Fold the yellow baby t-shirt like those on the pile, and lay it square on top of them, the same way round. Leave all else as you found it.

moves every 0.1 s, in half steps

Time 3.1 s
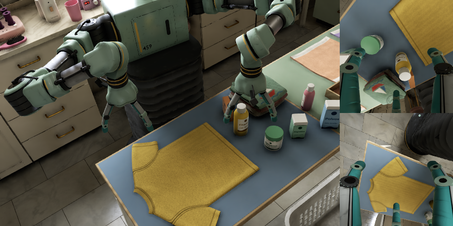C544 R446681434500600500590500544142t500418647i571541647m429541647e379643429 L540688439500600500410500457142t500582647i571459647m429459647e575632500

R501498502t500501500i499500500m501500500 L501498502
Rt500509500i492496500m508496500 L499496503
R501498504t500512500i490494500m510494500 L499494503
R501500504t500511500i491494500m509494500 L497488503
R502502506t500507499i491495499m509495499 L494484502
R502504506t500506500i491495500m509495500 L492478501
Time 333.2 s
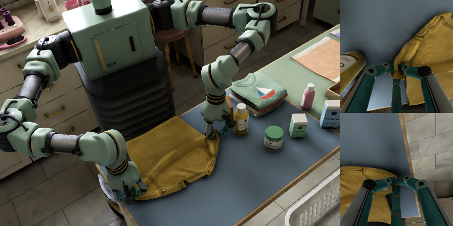C544 R446713385506600505402505520002t500490644i508504643m492504643e374649401 L512713437493599491447489416004t500511644i508495643m492496643e558644498

R509496476499496496500 L511496477498516501500
R509496478501494497500 L512496479498516501500
R509496478501494497500 L512496479498516501500
R509498478 L512496479500514500500
R508498480499496498500 L512498479500514500500
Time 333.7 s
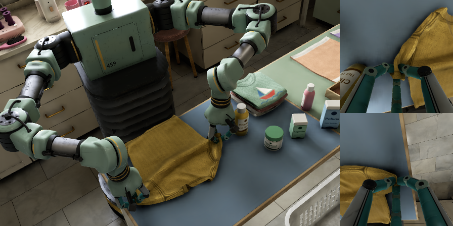C544 R448712380508600506402507516002t500490644i508504643m492504643e377649401 L515713432492599491438488422004t500511644i508495643m491496643e557644497

R508498480499496496500 L512498479500514500500
R507498483 L513498481498514501500
R509498482501496497500 L513496481498514501500
R509498482501496497500 L513498481498514501500
R509498482501494497500 L511498482498514501500
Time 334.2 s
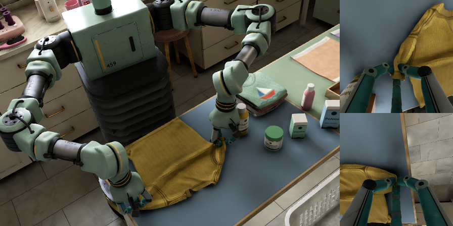C544 R451713376509599507401508513002t500490644i508504643m492504643e380649401 L518713428491599491431487429004t500511644i507495643m491496643e556644495

R506498481 L511498482498514501500
R507498483499494498500 L511498484500516500500
R507498483499496498500 L511498484500516500500
R509498484499496498500 L511498484500514500500
R508500485499496498500 L509500484498512501500
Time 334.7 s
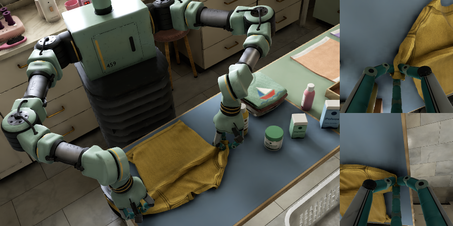C544 R452713372511599507401510510002t500490644i508504643m492504643e383649401 L520713424489599492424487436004t500511644i507495643m491496643e555644493

R508500485499496498500 L509500484498512501500
R506500487 L508500487498510501500
R505498490499498498500 L507498489500510500500
R504498492499498498500 L506498492
hold
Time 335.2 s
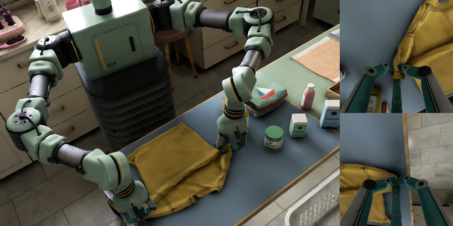C544 R454713369511599507401511508002t500490644i508504643m492504643e386649402 L522713421488599492420486441004t500511644i507495643m491496643e554644491

R499498498 L501498497500502500500
hold
hold
L499498503
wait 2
R497496505 L497498505
R496496508 L496498506
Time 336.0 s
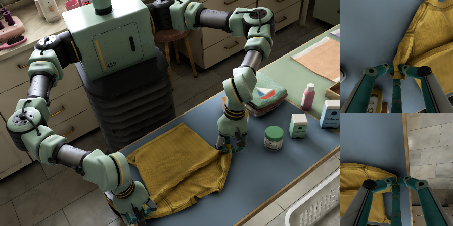C544 R454713369512599507401511508002t500490644i508504643m492504643e386650402 L522713421488599492420486442004t500511644i507495643m491496643e554644491

R496496512 L495496510
R492498515 L493496511
R492498515 L492496513
R491498518 L490498514
R491498518502500499500 L490498514
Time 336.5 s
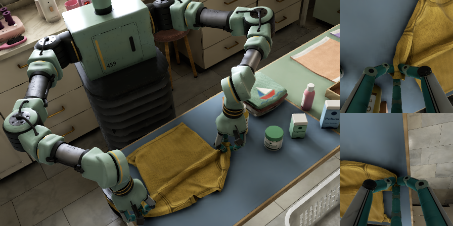C544 R453713371512599507401511508002t500490644i508504643m492504643e384650401 L521713423488599492420486442004t500511644i507495643m491496643e555644492

R491498518 L490498514
R493500517 L488500515
R492502515 L488502515
R494504515 L488504515
R494506515 L490506514
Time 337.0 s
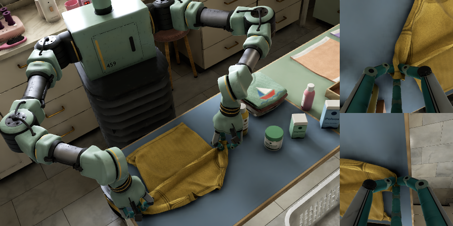C544 R451714374512599508401511508002t500490644i508504643m492504643e381650401 L519714425488599492420486442004t500511644i507495643m491496643e555644493

R494506515 L491506511
R496504512m519489487 L492506509
R496502508t500511494i487493492m514493492
R495498504t500499499i499500499m501500499
Rt500490502i509505503m492505503
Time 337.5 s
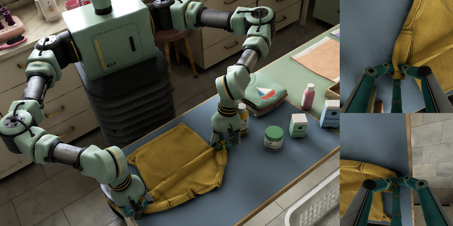C544 R451715376512599508401511508003t500490644i508504643m492504643e380651401 L518715427488599492420486442004t500511644i507495643m491496643e556645494

R494496500i509506503m491506503
Rt500487502i513508503m487508503
R496496499t500494501i506504502m494504502
R496496499t500493500i507504500m493504500
R496494499i504502500m496502500
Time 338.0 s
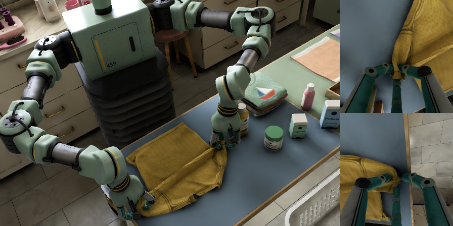C544 R450715375512599508401511508032t500476647i521512647m479512647e379651401 L518715427488599492420486442004t500511644i507495643m491496643e556645494

hold
R496494501
R496488501
R496480501
R498468501
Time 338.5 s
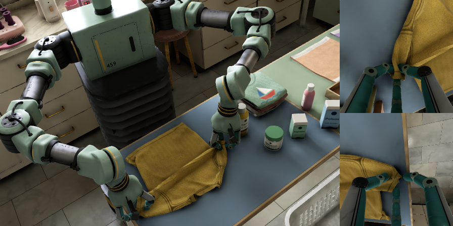C544 R450714375512599508401511508038t500473646i523513646m477513647e379650401 L518715427488599492420486442004t500511644i507495643m491496643e556645494

R499458503
R501448502
R500444506
R501438516498498501500
R504438532497496503500
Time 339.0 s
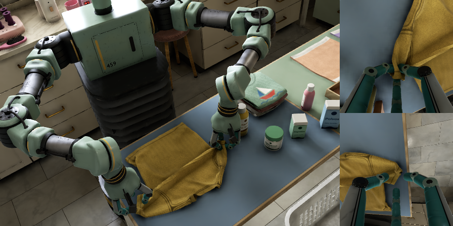C544 R450704375512599508401511508038t500473646i523513646m477513647e379644402 L518715427488599492420486442004t500511644i507495643m491496643e556645494

R507438552497494503500
R509444571497492503500
R513454584497492503500e501480502
R515466588497492503500
R518480587497494503500
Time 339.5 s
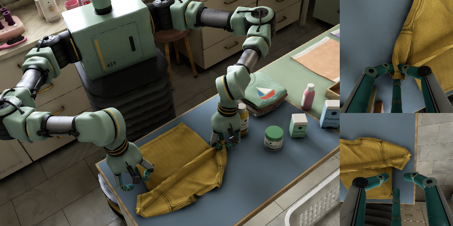C544 R452694388509599506400509503038t500473646i523513646m477513647e378638402 L518715427488599492420486442004t500511644i507495643m491496643e556645494

R520490584497494503500
R523496581497494503500
R525498582497492503500
R528498583497492503500
R528498583497492503500
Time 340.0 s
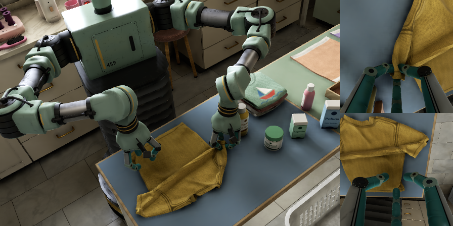C544 R456693405507600503400507498038t500473646i523513646m477513647e382637402 L518715427488599492420486442004t500511644i507495643m491496643e556645494

R530496585497494503500
R532498584497494503500
R535498585497494503500
R534498583497492503500
R534498583497492503500
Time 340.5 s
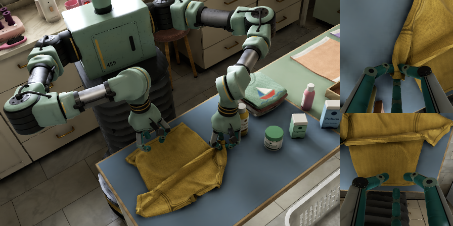C544 R463693421504600501400504493038t500473646i523513646m477513647e392636403 L518715427488599492420486442004t500511644i507495643m491496643e556645494

R534498583497492503500
R534498582497494503500
R536498581497494503500
R535500579497494503500
R534506577497494503500
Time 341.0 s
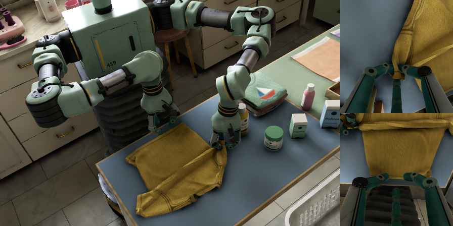C544 R470693437502600499401502488038t500473646i523513646m477513647e407635407 L518715427488599492420486442004t500511644i507495643m491496643e556645494

R534514575497494503500
R532520571497494503500
R529522568497494503500e568520528
R527522563496494501500e559522525
R525522555498494501500
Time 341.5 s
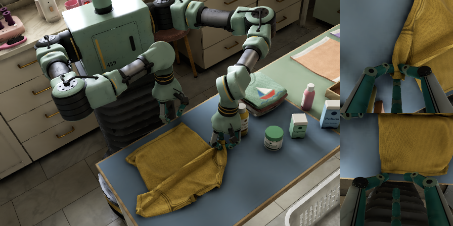C544 R477697451499600496401499484038t500473646i523513646m477513647e421637412 L518715427488599492420486442004t500511644i507495643m491496643e556645494

R522518546498494501500
R516514535
R511510526498498501500
hold
hold
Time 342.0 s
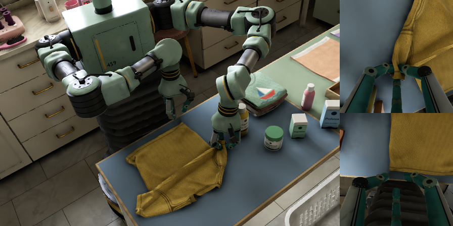C544 R481701458499600495402498482038t500473646i523513646m477513647e428639416 L518715427488599492420486442004t500511644i507495643m491496643e556645494

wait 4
R496498501 L496496501
hold
hold
R494498496500502500500t500491500i508505500m492505500
R495498491500506500500t500483500i515509500m485509500
R492498484500514500500t500477500i521512500m479512500
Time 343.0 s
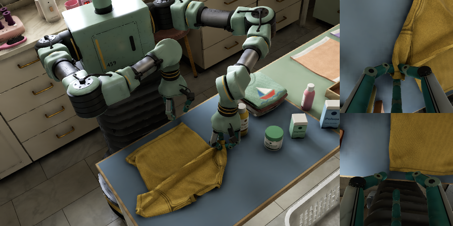C544 R480701458499600495402498482054t500464646i530517647m470517647e428639416 L518715427488599492420486442004t500511644i507495642m491496643e555645493

R490498478500520500500t500475500i523513500m477513500
R488498470501526497500t500478500i520512500m480512500
R487498466501530497500
R485498463501534497500m494504499
R485500461502536499500
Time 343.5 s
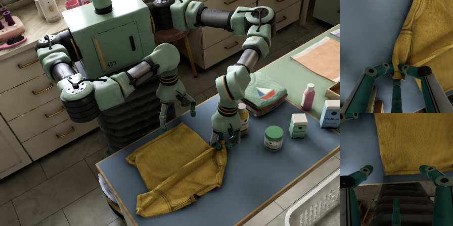C544 R479701452499600496400499500113t500435647i556532647m444532647e423640413 L518715427488599492420486442004t500511644i507495642m491496643e555645493

R484500459502538499500
R485502461502538499500
R483502461499540498500
R484502463499540498500
R484502465499540498500
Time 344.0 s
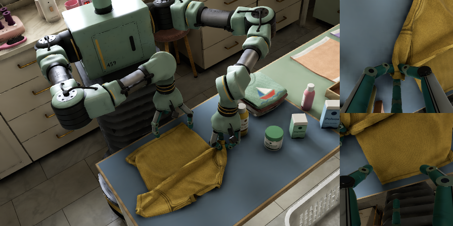C544 R476702444499600497404499527115t500434647i556533647m444533646e417642410 L518715427488599492420486442004t500511644i507495642m491496643e556645493

R485502467501540497500
R484504470502540499500
R484504472502540499500
R485506473502540499500
R485506475499540498500e478526491
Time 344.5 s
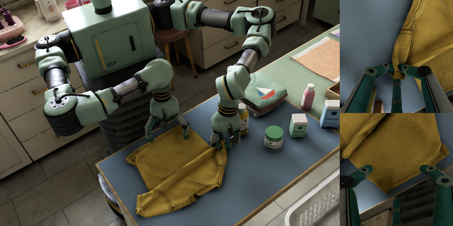C544 R474703438499600499415500552115t500434647i556533647m444533646e411645407 L518715427488599492420486442004t500511644i507495642m491496643e556645494

R486506477499540498500
R485506482499540498500
R486508484501540497500
R484510484502540499500
R487516485502540499500
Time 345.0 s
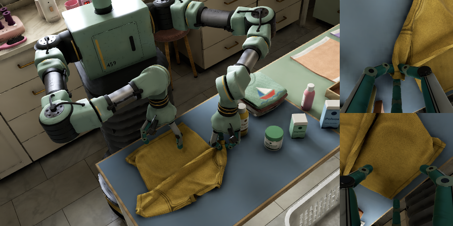C544 R471705433500600499433500574115t500434647i556533647m444533646e407650406 L518715427488599492420486442004t500511644i507495642m491496643e556645494

R487522487502536499500
R488528489499526498500
R488530489
R489532491500506500500
R489532491
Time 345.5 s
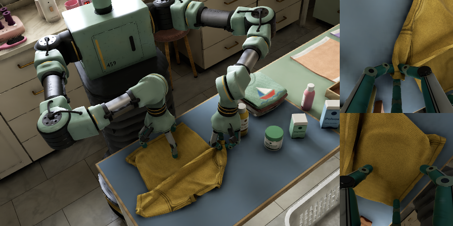C544 R469710431500600500446500584115t500434647i556533647m444533646e404655405 L518715427488599492420486442004t500511644i507495642m491496643e556645494

R490530495
R491528497
R493520498
R496514499
R494508502
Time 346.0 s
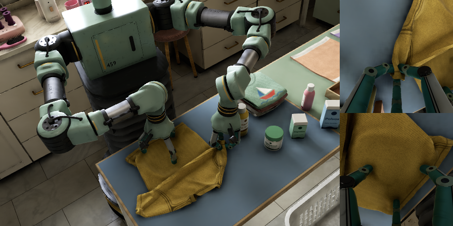C544 R468716430500600500447500585115t500434647i556533647m444533646e403659405 L518715427488599492420486442004t500511644i507495642m491496643e556645494

R493502504 L497496503
R491500509 L496496506
R490498514 L494496508
R489498518 L494498508
R487496519 L492498509
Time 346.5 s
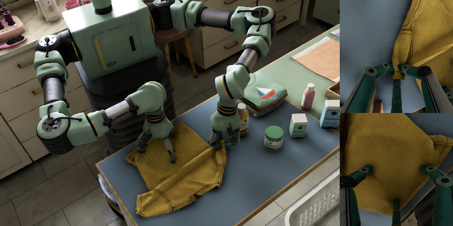C544 R467717431500600500447500585115t500434647i556533647m444533646e402659405 L517715428488599492420486442004t500511644i507495642m491496643e556645494

R485496520 L492498509
R485498520 L492498509
R486498522 L493496511
R486498522 L493496511
R486498522 L493496511
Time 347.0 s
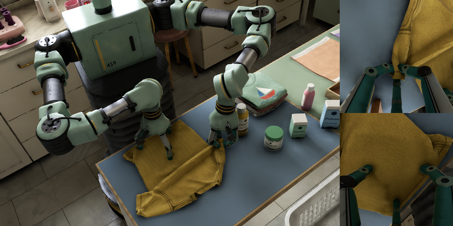C544 R464717435500600500447500585115t500434647i556533647m444533646e401660405 L516715429488599492420486442004t500511644i507495642m491496643e556645495

R486498522 L492498509
R486498522 L492498509
R486498522 L492498509
R484498522 L492498509
R485498520 L492498509
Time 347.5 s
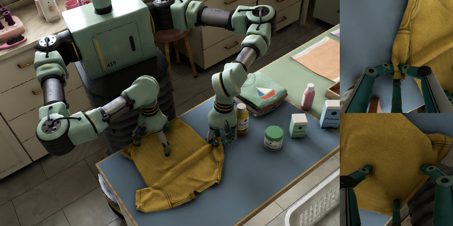C544 R462717439500600500447500585115t500434647i556533647m444533646e401661405 L515715431488599492420486442004t500511644i507495642m491496643e557645496

R485498520 L492496509
R487498517 L494496508
R489498516 L494496508
hold
R494498508
